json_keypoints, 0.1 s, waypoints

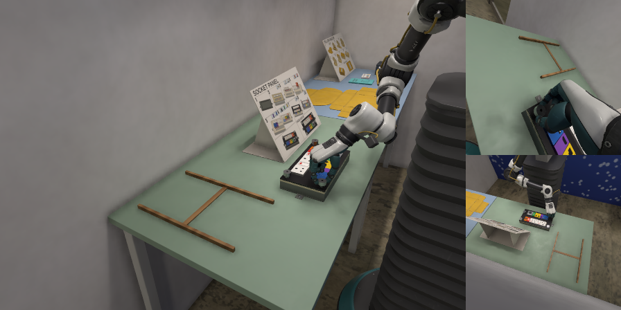R 190 -365 69, 1 -1 -100, 63 -78 1, 10, tips 12 28 125, 17 62 125, 7 44 70, -10 42 63, -22 41 57. Base. Camera 963 -96 599, -69 -54 -48, -60 80 -4
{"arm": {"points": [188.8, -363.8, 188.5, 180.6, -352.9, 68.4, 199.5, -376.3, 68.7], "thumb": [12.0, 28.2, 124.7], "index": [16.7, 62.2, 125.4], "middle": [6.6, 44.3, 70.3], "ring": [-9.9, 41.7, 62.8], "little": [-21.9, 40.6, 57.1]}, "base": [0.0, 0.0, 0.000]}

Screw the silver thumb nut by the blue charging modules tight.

{"arm": {"points": [189.5, -363.5, 188.1, 183.3, -355.6, 68.1, 196.3, -371.8, 68.2], "thumb": [17.0, 29.2, 123.7], "index": [15.7, 63.2, 125.3], "middle": [6.6, 44.3, 70.4], "little": [-21.8, 40.6, 57.2]}, "base": [0.4, -0.1, 0.000]}
